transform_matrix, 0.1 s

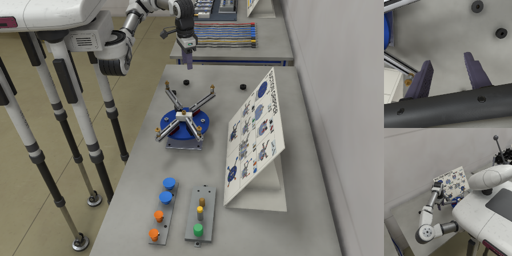R 530 41 202, 0 -1 -100, -35 94 -1, 50. Base. Camera 607 -1133 820, -5 77 -63, 100 2 -5
matrix: -0.937 -0.348 0.001 0.530 -0.348 0.937 -0.005 0.041 0.001 -0.005 -1.000 0.202; gripper: 0.050
base: 0.000 0.000 0.000

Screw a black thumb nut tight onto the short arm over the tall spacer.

matrix: -0.867 -0.498 0.003 0.527 -0.498 0.867 0.003 0.076 -0.004 0.001 -1.000 0.195
